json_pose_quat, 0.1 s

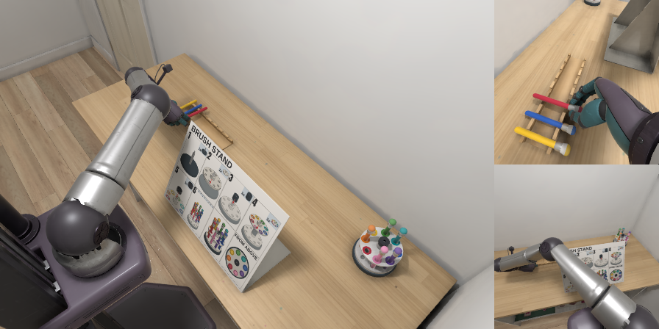R 542 426 888, 46 16 -87, 0 -98 -18, 11, tips 15 33 124, 23 59 125, 6 60 125, -10 41 59, -21 40 54. Base. Camera 114 -480 1836, 39 48 -79, 78 -63 0
{"arm": {"position": [0.542, 0.426, 0.888], "rotation": [0.087, -0.967, 0.020, -0.238], "gripper": 0.011, "thumb": [0.015, 0.033, 0.124], "index": [0.023, 0.059, 0.125], "middle": [0.006, 0.060, 0.125], "ring": [-0.010, 0.041, 0.059], "little": [-0.021, 0.040, 0.054]}, "base": [0.000, 0.000, 0.000]}

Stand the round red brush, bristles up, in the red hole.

{"arm": {"position": [0.547, 0.380, 0.916], "rotation": [0.106, -0.980, 0.021, -0.166], "gripper": 0.000, "thumb": [0.017, 0.049, 0.119], "index": [0.022, 0.050, 0.123], "middle": [0.006, 0.052, 0.122], "ring": [-0.010, 0.041, 0.058], "little": [-0.021, 0.040, 0.053]}}
